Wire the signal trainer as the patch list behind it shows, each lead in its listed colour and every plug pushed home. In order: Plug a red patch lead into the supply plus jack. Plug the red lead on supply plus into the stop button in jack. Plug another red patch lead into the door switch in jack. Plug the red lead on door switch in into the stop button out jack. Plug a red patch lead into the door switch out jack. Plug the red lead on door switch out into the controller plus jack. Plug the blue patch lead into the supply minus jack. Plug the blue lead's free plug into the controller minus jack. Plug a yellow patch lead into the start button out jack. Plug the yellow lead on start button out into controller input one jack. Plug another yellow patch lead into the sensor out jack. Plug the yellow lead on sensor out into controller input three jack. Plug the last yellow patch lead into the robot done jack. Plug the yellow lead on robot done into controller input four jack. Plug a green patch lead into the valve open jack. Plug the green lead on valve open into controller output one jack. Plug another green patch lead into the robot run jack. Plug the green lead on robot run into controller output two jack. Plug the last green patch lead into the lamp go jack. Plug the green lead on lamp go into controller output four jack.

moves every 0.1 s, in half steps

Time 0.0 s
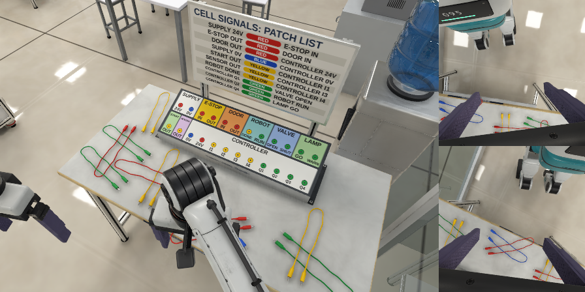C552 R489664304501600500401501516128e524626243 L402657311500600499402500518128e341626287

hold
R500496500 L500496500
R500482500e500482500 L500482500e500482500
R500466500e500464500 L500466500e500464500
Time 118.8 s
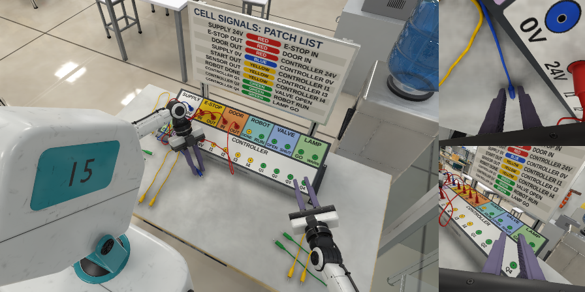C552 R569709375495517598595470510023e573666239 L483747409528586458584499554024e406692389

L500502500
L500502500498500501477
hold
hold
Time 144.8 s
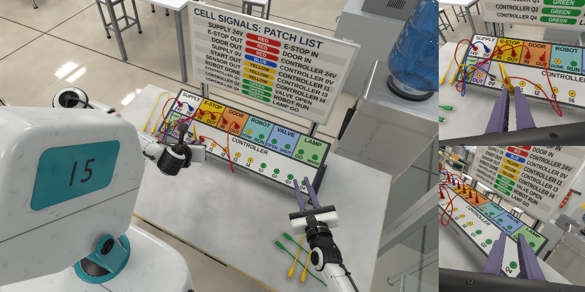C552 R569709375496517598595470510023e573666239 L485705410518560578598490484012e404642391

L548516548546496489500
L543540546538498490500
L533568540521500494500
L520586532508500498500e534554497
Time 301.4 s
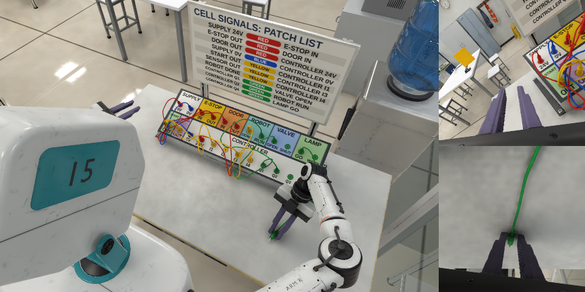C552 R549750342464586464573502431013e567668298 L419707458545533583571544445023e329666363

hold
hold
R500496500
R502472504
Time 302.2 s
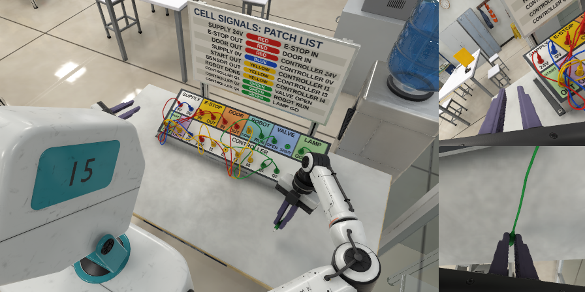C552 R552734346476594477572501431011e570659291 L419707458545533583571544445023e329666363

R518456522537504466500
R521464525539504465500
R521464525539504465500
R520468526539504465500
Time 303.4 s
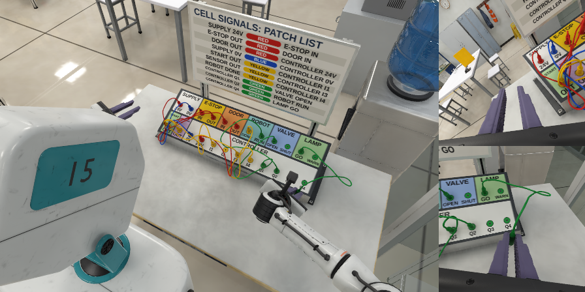C552 R568716367552564556568508428011e574653271 L419707458545533583571544445023e329666363

R528490538540504463500
R528498538540504463500
R529506541540504463500e493542553
R532520547537504466500
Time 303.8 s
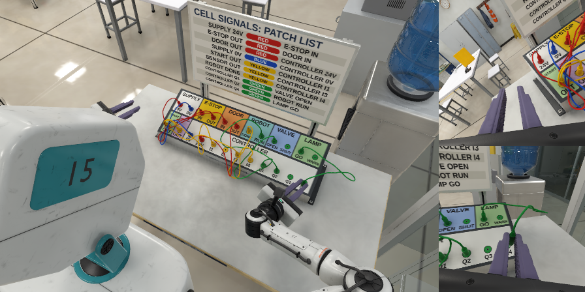C552 R574717376567529568568510428011e574662280 L419707458545533583571544445023e329665363

R532534547531502472500
R524544535518500482500
R515542522
R507524510
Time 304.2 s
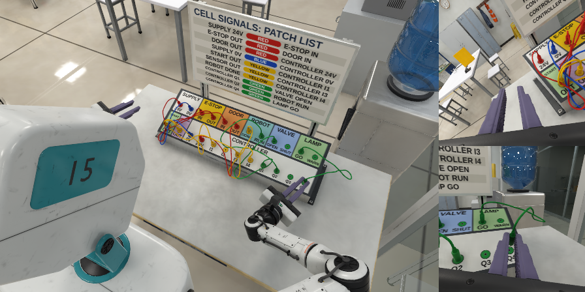C552 R579726383570514570569511429011e570672289 L419707458545533583571544445023e329665363

R502508504
hold
hold
hold
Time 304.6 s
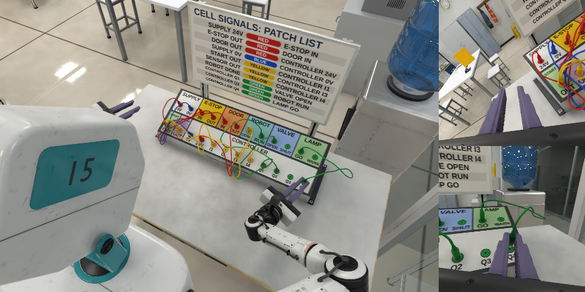C552 R579726383570514570569511429011e570672289 L419707458545533583571544445023e329665363

hold
hold
hold
hold
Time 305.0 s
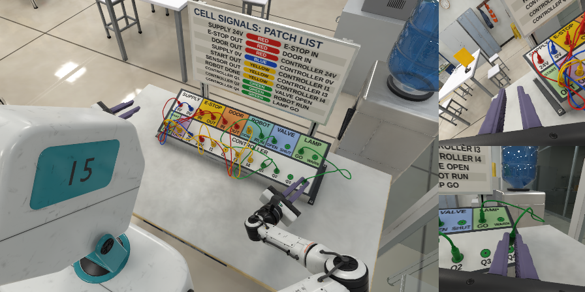C552 R579726383570514570569511429011e570672289 L419707458545533583571544445023e329665363

hold
R506502504
R511506508
R507512510
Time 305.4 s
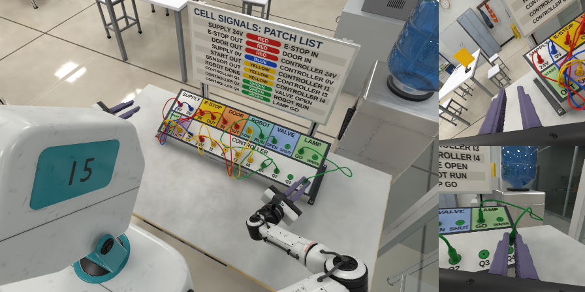C552 R581727384570514570569511428011e570673289 L419707458545533583571544445023e329665363

R504516509
R504518507
R502522508500500500500
R504538512
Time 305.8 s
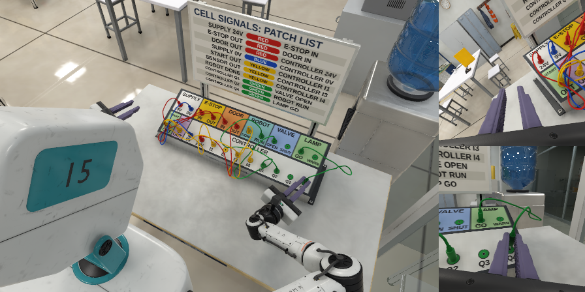C552 R581728385571510569569511428011e569675291 L419707458545533583571544445023e329665363

R504552516
R502556513
hold
hold
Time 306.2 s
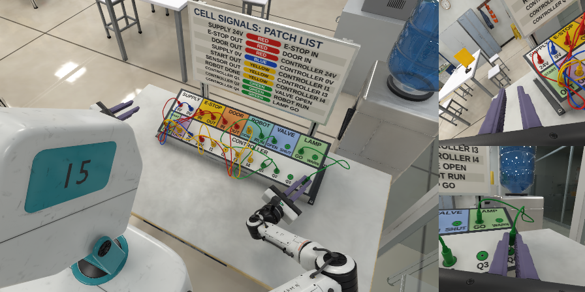C552 R583729387572507569568511428011e567677293 L419707458545532583571544445023e329665363

R491546504
R488532499e504488498
R487520495
R487516495
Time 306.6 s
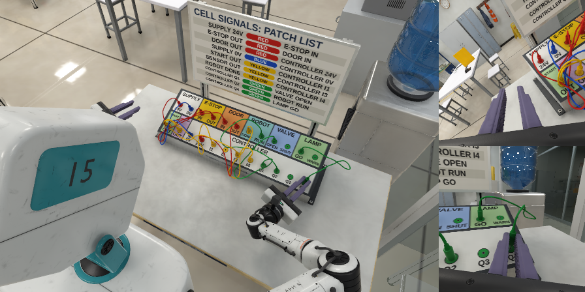C552 R582730387571511569569511428011e568675293 L419708458545533583571544445023e329666363

hold
hold
hold
hold
hold
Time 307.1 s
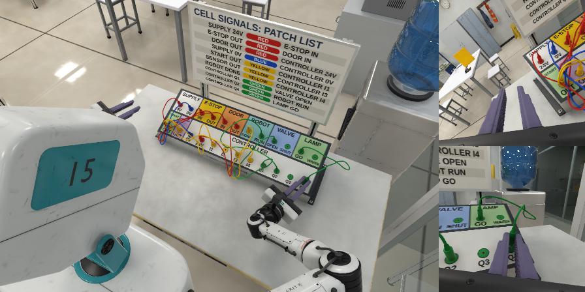C552 R582730387571512570569511428011e568675293 L419707458545533583571544445023e329666363

hold
hold
hold
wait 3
R490500494
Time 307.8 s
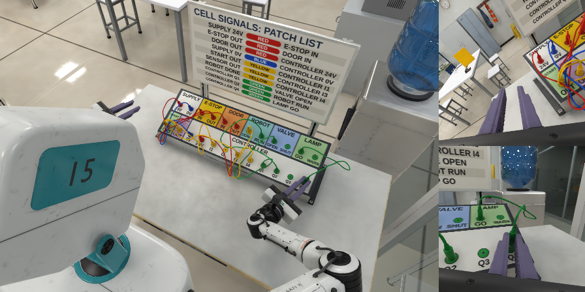C552 R582730387571512570569511428011e568675293 L419707458545533583571544445023e329666363

R488492490
R488484488
R496480493
R501488497
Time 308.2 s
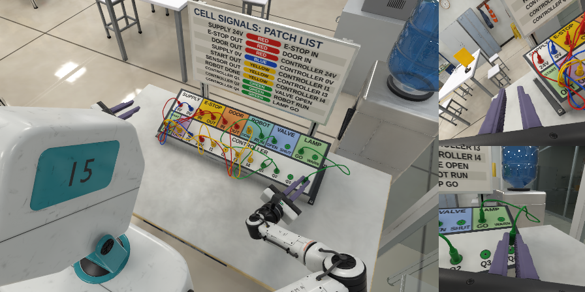C552 R580727385570514570569511429011e570673290 L419707458545533583571544445023e329666363

hold
hold
hold
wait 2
R500502500
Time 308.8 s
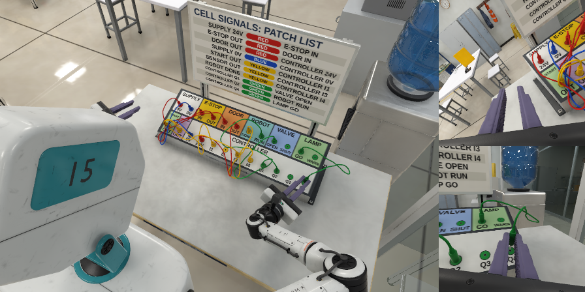C552 R580726385570514570569511429011e570672290 L419707458545533583571544445023e329666363

hold
hold
hold
R502500499521504479500e485546519
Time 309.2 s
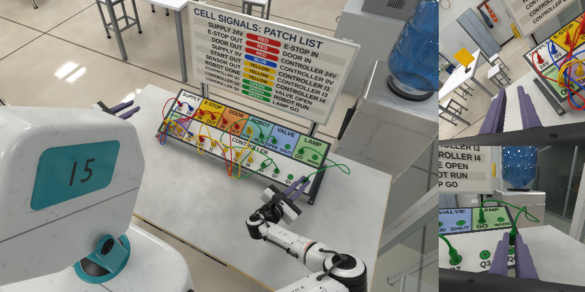C552 R581726385571511570569511428011e570673290 L419707458545533583571544445023e329666363

R502502499538508459500e468594529
R497508499530504470500e472582516
R496510502e487538502
R500510504e494516501
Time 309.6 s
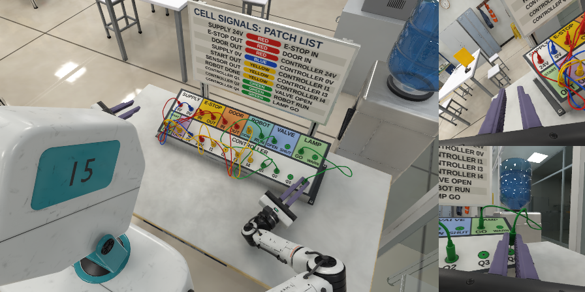C552 R581728385572487568569511428011e565687294 L419707458545533583571544445023e329666363

R503514505
R505516506
R504514504
R503510505
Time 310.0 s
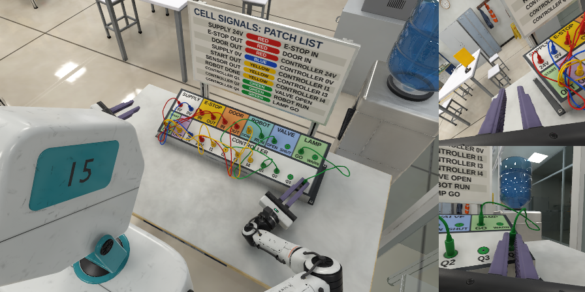C552 R581730386572486568569511428011e564689294 L419707458545533583571544445023e329665363

hold
hold
hold
hold
R501502502498500501514
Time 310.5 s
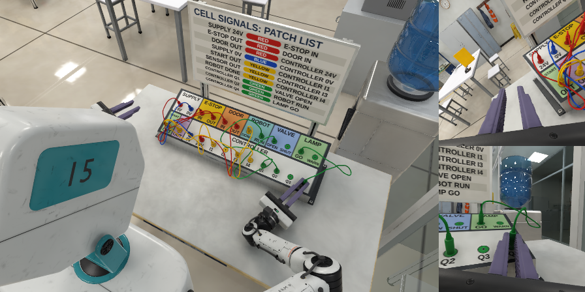C552 R582731386572487568569511428011e563690295 L419707458545533583571544445023e329665363

R501502502498500501509
R500502500500500500500
hold
hold
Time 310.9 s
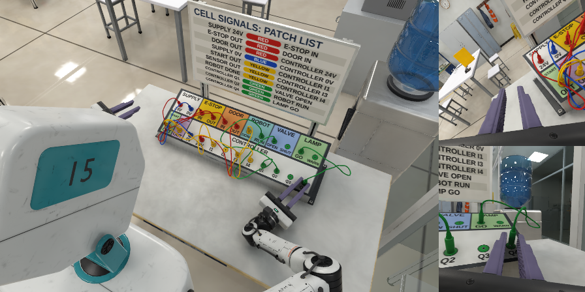C552 R582731386572487568569511428020e563690295 L419707458545533583571544445023e329666363

hold
R500496500
R499490498
R498488496
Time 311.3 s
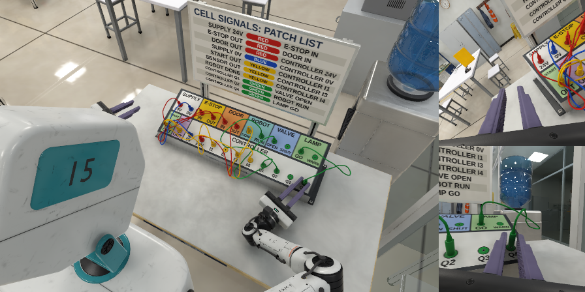C552 R581730386572487568569511428020e564689294 L419707458545533583571544445023e329666363

hold
hold
hold
R500500500500500500480
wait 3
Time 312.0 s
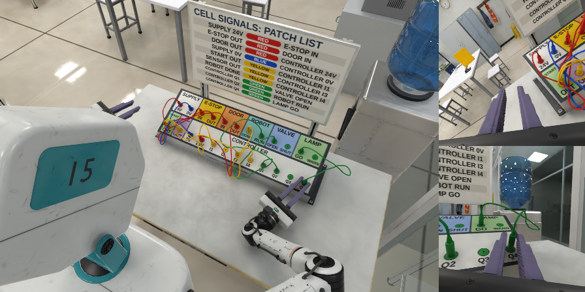C552 R581729386573487568569511428016e564689294 L419707458545533583571544445023e329665363

hold
R500500500
R501502502
R502510504
R505520506
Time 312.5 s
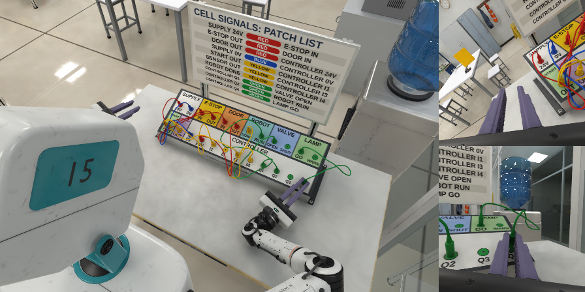C552 R581729386573486567569511428011e564689294 L419707458545533583571544445023e329665363

R507532510
R509538513
R508532512
R506526508
